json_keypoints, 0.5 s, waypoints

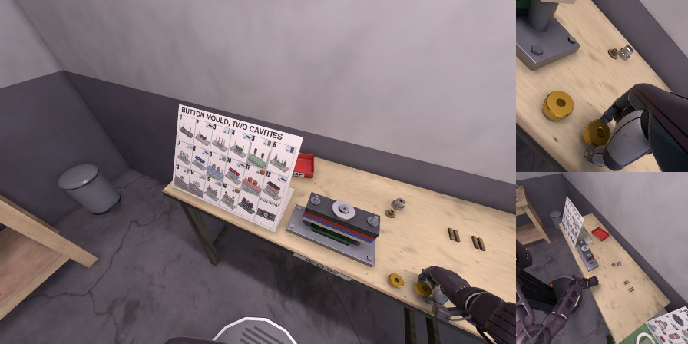R 401 -288 20, 0 0 -100, 99 10 0, 15, tips 11 20 104, 12 58 105, 6 37 53, -9 36 47, -19 35 43. Base. Camera 123 31 558, 63 30 -72, 43 -90 0
{"arm": {"points": [400.9, -288.1, 140.3, 383.2, -290.2, 20.4, 418.2, -286.5, 20.3], "thumb": [11.3, 20.1, 104.1], "index": [12.1, 58.3, 105.0], "middle": [5.7, 37.4, 52.9], "ring": [-8.6, 35.9, 46.8], "little": [-18.8, 35.3, 42.5]}, "base": [0.0, 0.0, 0.000]}

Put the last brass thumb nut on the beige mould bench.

{"arm": {"points": [400.4, -288.2, 136.6, 390.2, -289.6, 16.6, 410.1, -287.5, 16.6], "thumb": [12.2, 33.5, 100.9], "index": [14.3, 43.7, 101.0], "middle": [5.7, 37.5, 52.9], "ring": [-8.7, 36.0, 46.5], "little": [-18.5, 35.3, 42.5]}, "base": [-0.2, -0.1, 0.000]}
